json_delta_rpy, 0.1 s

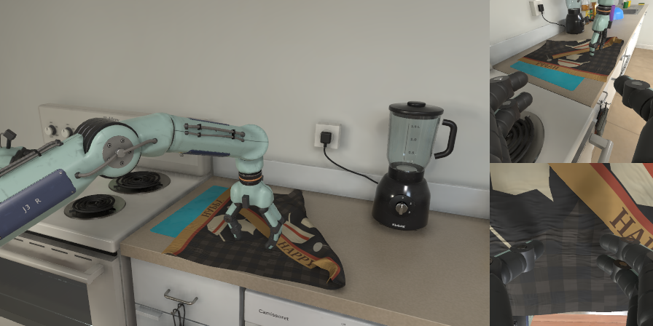R 752 -534 34, 15 -2 -99, 0 -100 2, 70, tips 0 -47 177, 15 46 178, -15 46 179. L 599 -31 201, 51 -82 -27, -85 -52 0, 110, tips 0 67 177, 15 -65 178, -15 -65 178. Camera -138 -862 569, 88 35 -32, 38 -93 1

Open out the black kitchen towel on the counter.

{"right": {"position": {"x": 0.1, "y": 0.1, "z": 0.0}}, "left": {"position": {"x": 0.0, "y": 0.1, "z": 0.0}}}
